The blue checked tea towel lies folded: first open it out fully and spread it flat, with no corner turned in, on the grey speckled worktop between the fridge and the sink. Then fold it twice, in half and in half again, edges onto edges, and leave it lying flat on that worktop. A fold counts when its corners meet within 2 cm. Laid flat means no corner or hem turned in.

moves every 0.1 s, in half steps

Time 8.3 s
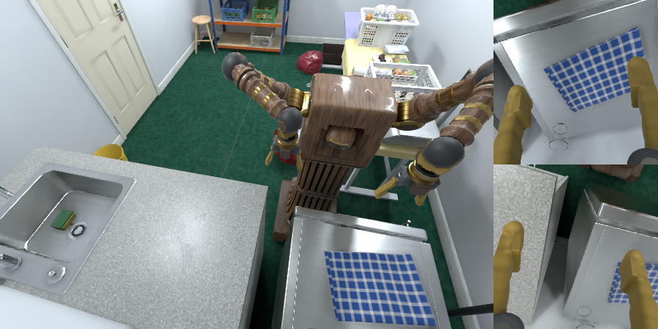C552 R528665374500600502597500477100e488602440 L611659334500600500597500477100e664587391

R501500504500500500488 L501500504500500500490
R491510492496508501500 L489520497497506503500
R476530476491522505479 L471552486491518505486
R461548462486534509500 L455582476486528509500
R452556454484538509486 L444596469482532510489
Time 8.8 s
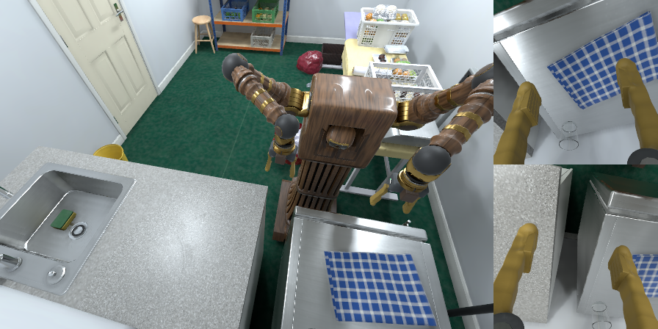C552 R524670370498600499595501468076e488602440 L607666332498600496595501470081e662589388

R452558452482540510500 L442600468483534512500
R452558452482540510486e510514445 L443600470483534512489
R452558452483542512500e513514440 L443602470481534512500
R451558450483542512486 L443602470481534512489
R451558450480542510500 L440602468481536512500
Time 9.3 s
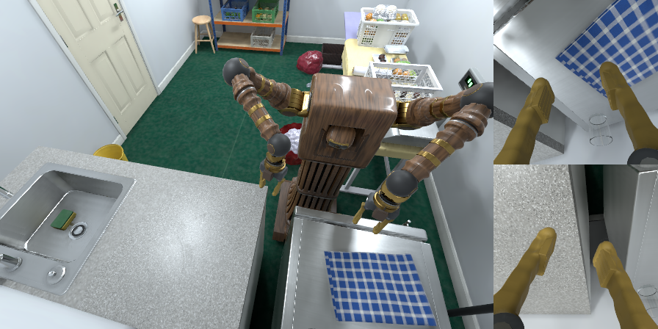C552 R513684358488599488579502439040e489603434 L593690324487598485583503445050e655597378

R451558450480542510500 L440600468481536512490e454586426
R459546462484532509500 L440600468481534512500e455592428
L443600470481534512500e455598430
R490508495495508504500 L454580479484528509500e463586442
L472546490
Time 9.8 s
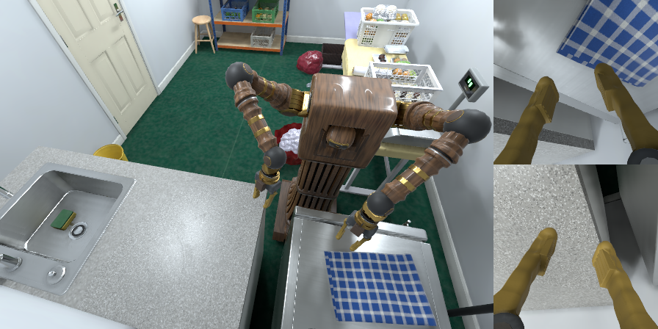C552 R507691352481597483567500426040e492604428 L582709317477595479569501428041e646610368

R501498504
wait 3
L501498504
hold
R500496506 L502496506
hold
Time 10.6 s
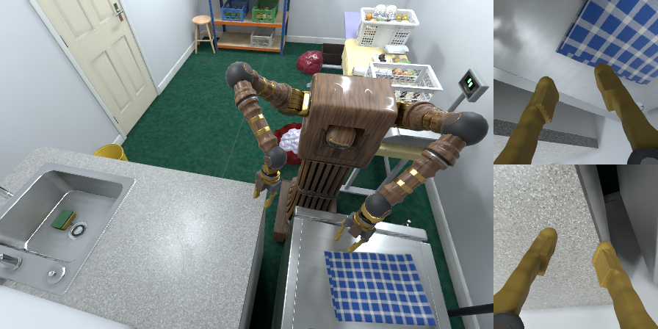C552 R507691352480597483567500426040e492604428 L581711317475594477567500426041e645611367

hold
hold
hold
L494536494508500491500
L488574481517500480500
L481604472525498471500
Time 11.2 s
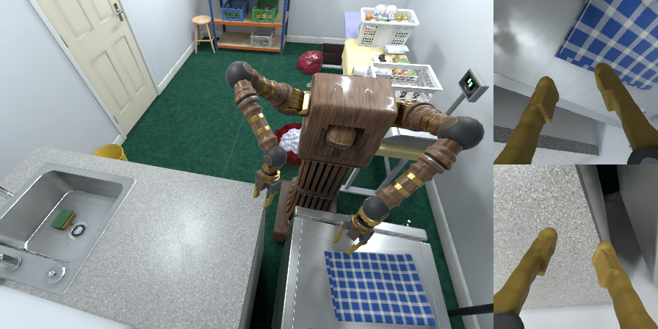C552 R507691352480596483567500426040e492603428 L580716315479596481567500426041e642616364

L481608472525498471500
L489584485519500480500
L495556497
L501534504
R502498506 L502526506
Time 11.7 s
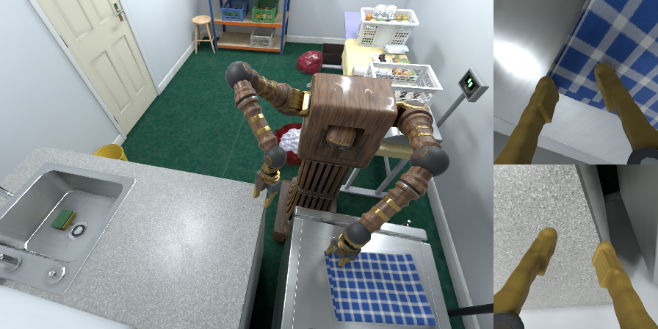C552 R507691352480597483567500426040e492603428 L578733311492600494567500426041e633636359

hold
L502508506
L502502506
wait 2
L502500506
L501500504498500501492
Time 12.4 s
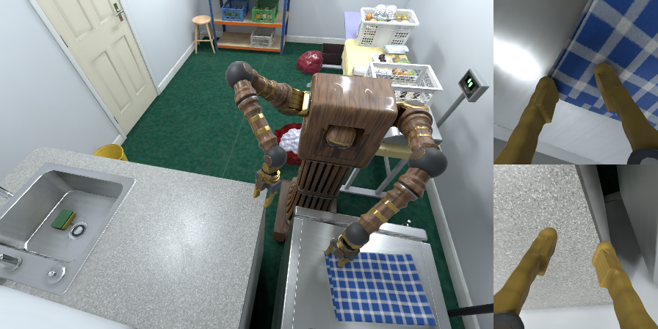C552 R507691352480597483567500426040e492603429 L578734311492599493567500426041e632638359

hold
L502500506498502501490
L502498506500504500492
L502498506500504500490
hold
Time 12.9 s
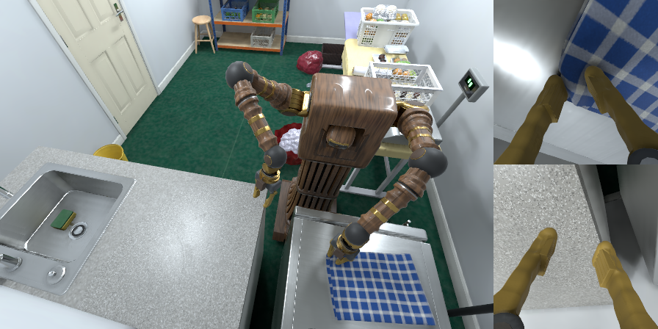C552 R507691352480597483567500426040e492603429 L577734311492599493566500425018e633638359

L501498504498504499491
hold
L502498506498504501495
L502498506500504500500
L504498505500504500500
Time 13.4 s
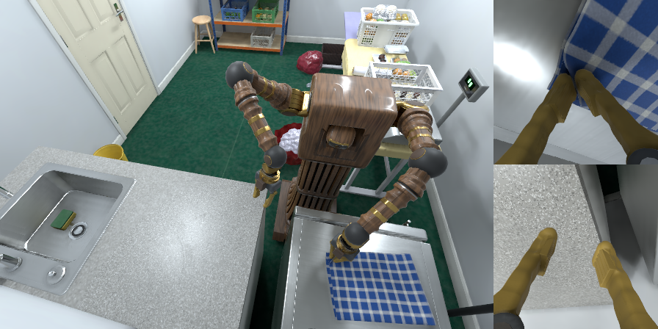C552 R507691352480597483567500426040e492603429 L577734311492599493564500423002e633637359

hold
L501498504498504501500
hold
hold
hold
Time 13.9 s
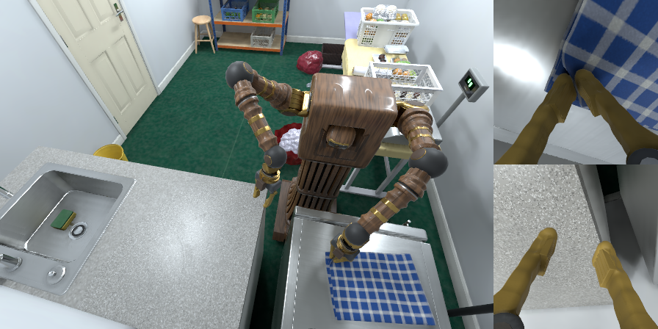C552 R507691352480597483567500426040e492603429 L578735311492599493562499422002e633638358

hold
hold
hold
L507478504
L513458502
L516442499
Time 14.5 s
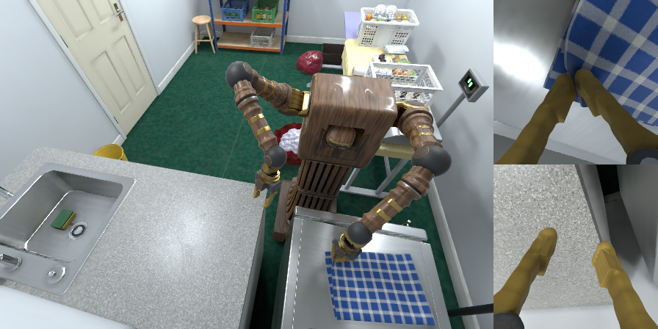C552 R507691352480597483567500426040e492603429 L578732310492599493562499422002e634635359

L516442499
L511458501
L507478502
hold
hold
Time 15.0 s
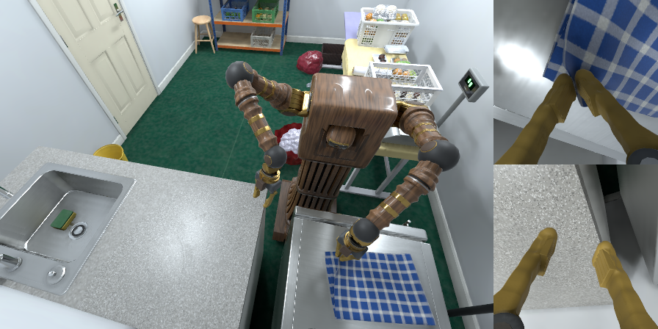C552 R507691352480597483567500426040e492603429 L580724309492599493562499422002e636630359

hold
hold
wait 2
L525490473492496500500e506538486
L549482443484492503500
L569476418478488505500
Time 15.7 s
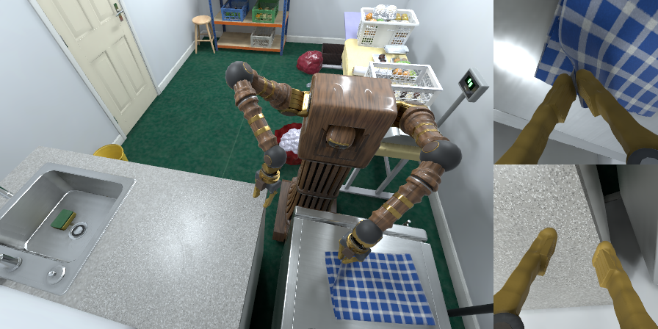C552 R507691352480597483567500426040e492603429 L583723305491599489564497423002e639630359

L574478413476488505500
L570494420476492505500
L566512428478496505500
L564528434480498502500
L559532440482500501516
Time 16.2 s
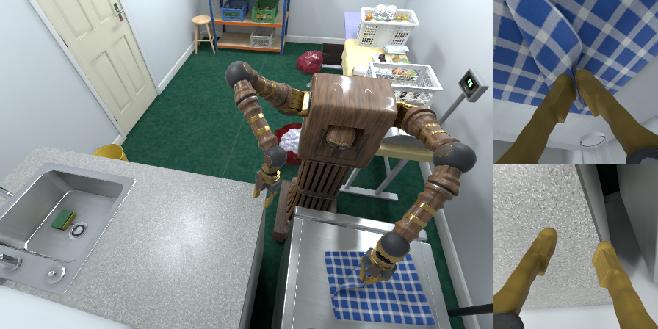C552 R507691352480597483567500426040e492603429 L598724288489596474568488428002e647631357

L540524460
L521510481492502500531
hold
L502494506496504499500
L494474514
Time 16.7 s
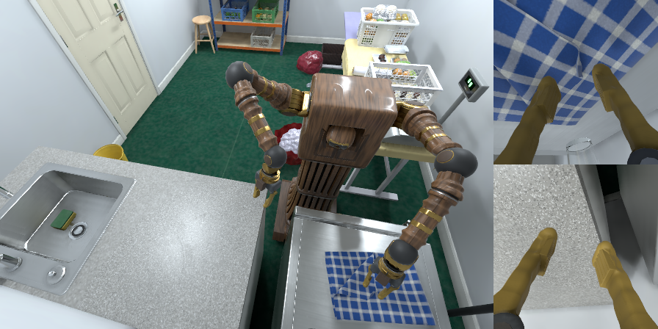C552 R507691352480597483567500426040e492603429 L603727282488594469567484428036e649634355

L487452521
L482436524
L476434532502500499500
L459456557507500502503e480502502
L439484586513500502504e469512501
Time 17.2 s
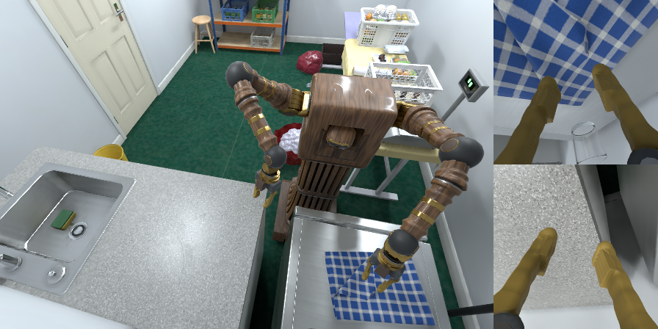C552 R507691352480597483567500426040e492603429 L599717286488594468567484427036e648625359

L424504607518500503500
L417510618520500502500
L417514620522500504500
L422514614522500504500
L446508582
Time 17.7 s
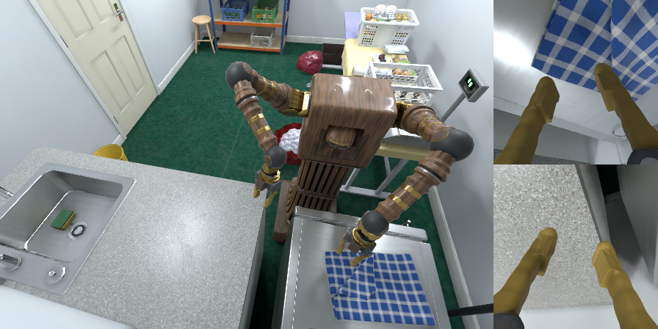C552 R507691352480597483567500426040e492604429 L582719309486597483567497426040e640622362

L470502545509500501503
hold
hold
hold
hold
L502498506
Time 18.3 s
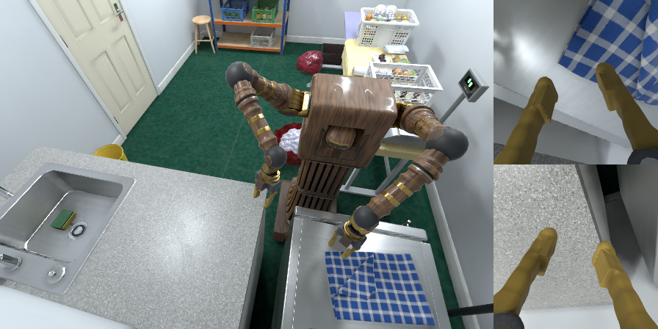C552 R507691352480597483567500426040e492604429 L578719315485598487568500426043e638622363

hold
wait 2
L498520494501500498500
L497542484504500493500
L495560476507500489500
L495562476508502491500
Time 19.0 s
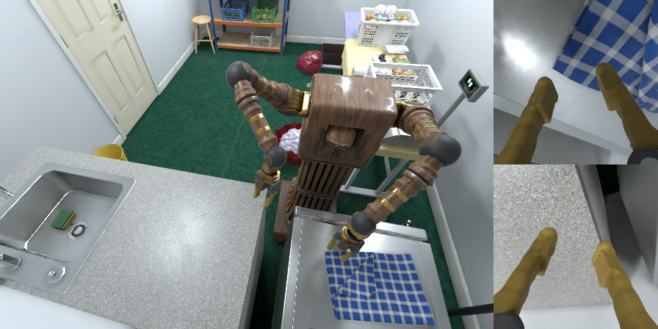C552 R507691352480597483567500426040e492604429 L577725312488599489567500426043e635628361

L498552486505500494500
L499540496
L501530502
L501524504
hold
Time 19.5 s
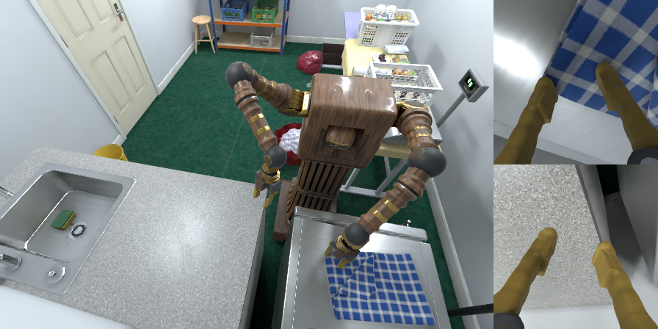C552 R507691352480597483567500426040e492604429 L577734309491599492567500426043e632638359

L502506506
hold
hold
L502502506
L502500506499502498492
L502498506
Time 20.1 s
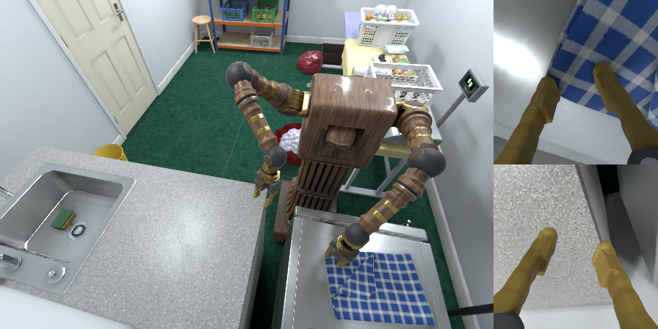C552 R507691352480597483567500426040e492604429 L576734309491599492567500426038e632638359

L504498505498502499490
L504498505498504501490
L502498506498504501490
L501498504
L501498504499504498491
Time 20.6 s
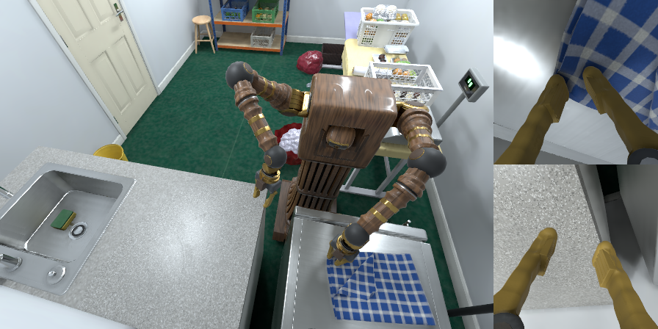C552 R507691352480597483567500426040e492604429 L577734309491599491566500425015e632638359

hold
L502498506500504500495
L502498506498504501500
L502498506498504501500
hold
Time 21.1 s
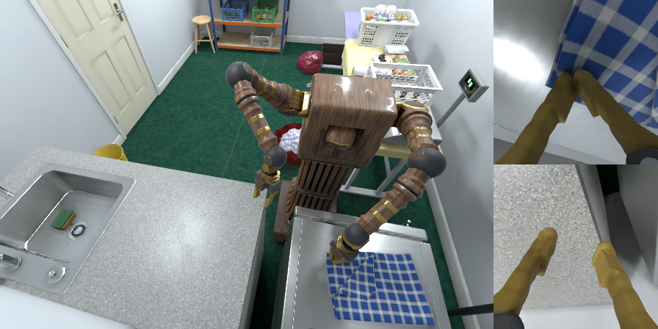C552 R507691352480597483567500426040e492604429 L577735309491599491563499423000e632638359

L502496506500504500500
hold
hold
hold
hold
L502486506
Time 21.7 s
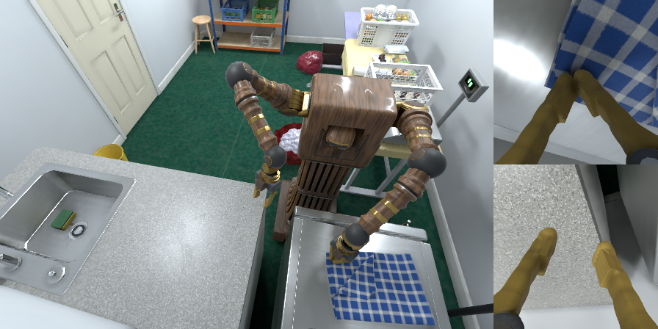C552 R507691352480597483567500426040e492604429 L577734309491599492562499422000e632638359

L502476506498500499522
L503472503498496501500e498526492
L505478503500492500540
L507482502500490500500
L505486503500490500500
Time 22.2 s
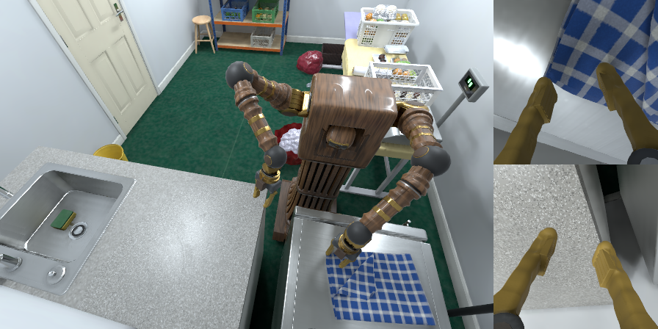C552 R507691352480597483567500426040e492603429 L577730309491599491566499425044e634636359

hold
hold
hold
L504502501501500502500
L508506500
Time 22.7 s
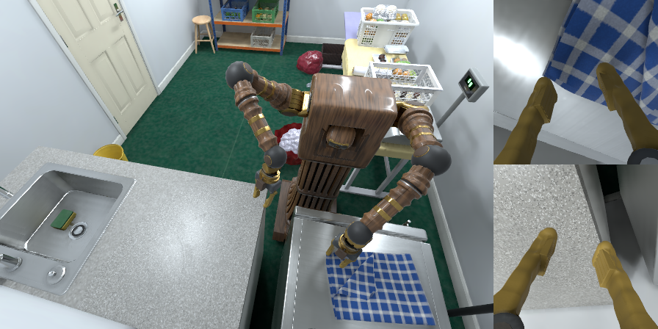C552 R507691352480597483567500426040e492603429 L577730309491599491567500426044e634635359

L508514500
L505520503
L501524504
L501522504
L501516504
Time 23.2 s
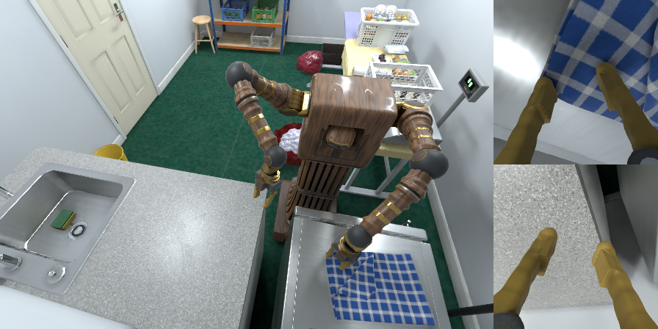C552 R507691352480597483567500426040e492603429 L578734308490599492567500426044e634638358

hold
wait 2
L502502506
L502500506499500498495
hold
L502500506498502499492
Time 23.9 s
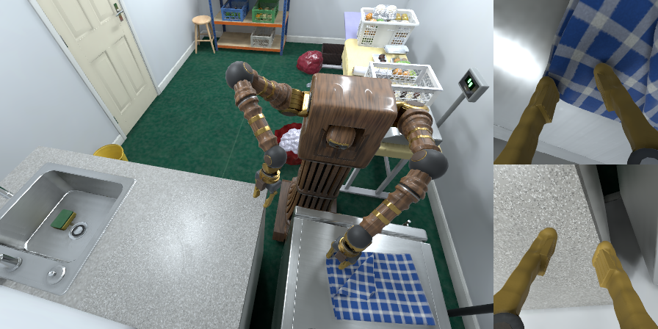C552 R507691352480597483567500426040e492604429 L578734308491599492567501426039e633639358

L502500506498504501500
L502498506498504501493
L504498505500504500500
L502498506499504498494
hold
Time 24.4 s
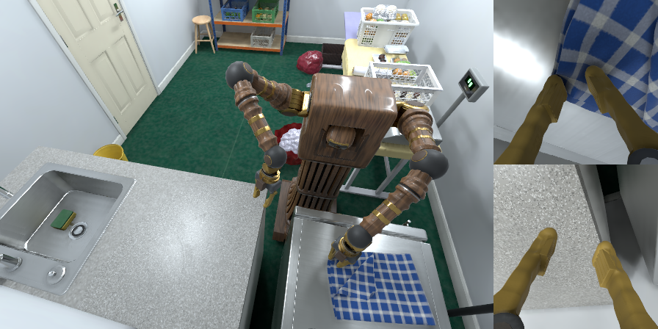C552 R507691352480597483567500426040e492603429 L578734308490599492566501425023e634639358

L501498504498504499493
L501498504498504501500
L502498506498504501495
L502498506498504501500
L502498506498504501495
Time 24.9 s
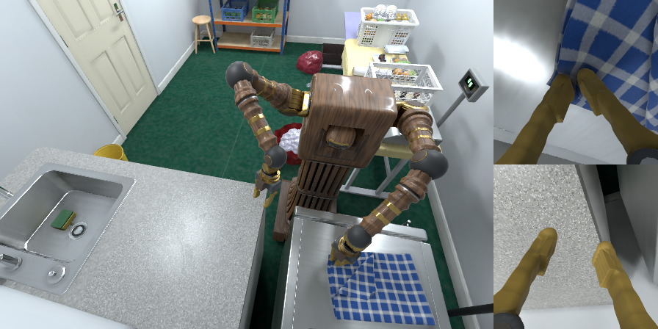C552 R507691352480597483567500426040e492603429 L578735308491599492564500423007e634639358

hold
L502496506500504500500
hold
L502496506499504498500
hold
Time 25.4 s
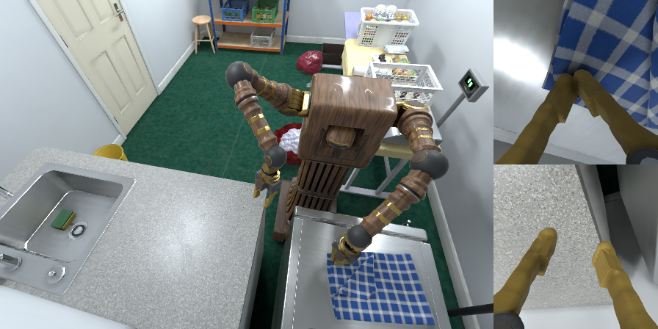C552 R507691352480597483567500426040e492603429 L578735308490599492561500421000e634639358

hold
hold
L504488505
L504478505498500501524
L503476503501496502500
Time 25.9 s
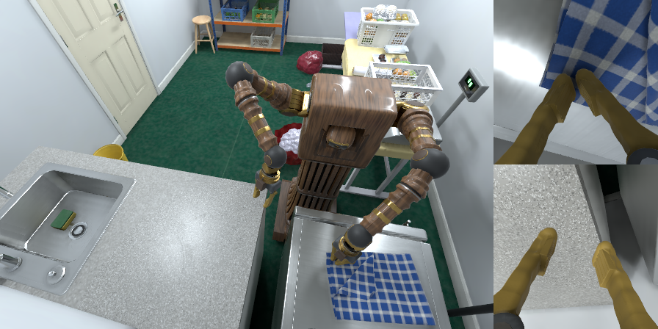C552 R507691352480597483567500426040e492603429 L578733308491599492561499421012e634638358

L503482503501490502540
L504488501501488502528
L506490500500486500500
hold
hold
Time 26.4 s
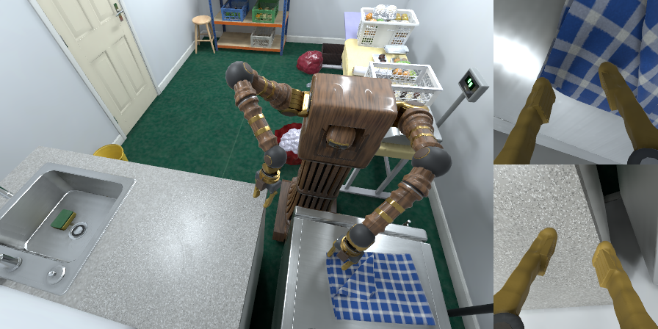C552 R507691352480597483567500426040e492603429 L579731307491599492567500426049e634636358

hold
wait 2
L502500506498500501500
L500508506
L502516506
L502522506
